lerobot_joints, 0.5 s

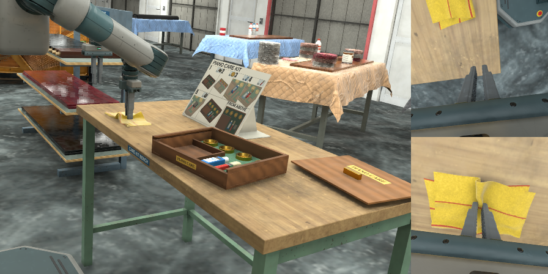R joints 62 0 -89 81 61 -87 82, 529 126 14, 1 0 -100, 1 -100 0, 10. L joints 80 66 -99 124 76 -78 -32, 468 359 128, 1 1 -100, -100 1 0, 13. Torso joints 843. Base. Camera -317 -1676 526, 55 79 -28, 83 -55 9
{"right_j1.pos": 61.9, "right_j2.pos": -0.4, "right_j3.pos": -88.8, "right_j4.pos": 81.0, "right_j5.pos": 61.4, "right_j6.pos": -87.0, "right_j7.pos": 81.6, "right_grip.pos": 8, "left_j1.pos": 80.1, "left_j2.pos": 66.4, "left_j3.pos": -98.7, "left_j4.pos": 123.7, "left_j5.pos": 75.9, "left_j6.pos": -77.8, "left_j7.pos": -31.6, "left_grip.pos": 10, "t1.pos": 842.8, "forward.pos": 0.0, "left.pos": 0.0, "turn_left.pos": 0.0}

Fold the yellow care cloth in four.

{"right_j1.pos": 62.3, "right_j2.pos": -0.3, "right_j3.pos": -88.4, "right_j4.pos": 81.9, "right_j5.pos": 61.7, "right_j6.pos": -87.8, "right_j7.pos": 82.1, "right_grip.pos": 4, "left_j1.pos": 80.1, "left_j2.pos": 66.4, "left_j3.pos": -98.7, "left_j4.pos": 123.7, "left_j5.pos": 75.9, "left_j6.pos": -77.9, "left_j7.pos": -31.6, "left_grip.pos": 10, "t1.pos": 842.5, "forward.pos": 0.0, "left.pos": 0.2, "turn_left.pos": 0.0}
